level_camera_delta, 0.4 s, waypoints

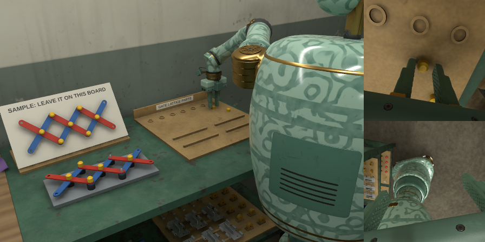R 705 296 908, 0 100 0, 82 0 -57, 110. L 125 596 1442, 0 100 0, 84 0 55, 27. Base. Camera 628, -1 42 91, 100 3 0

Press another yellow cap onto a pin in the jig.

R500500500 L500507500500500500500
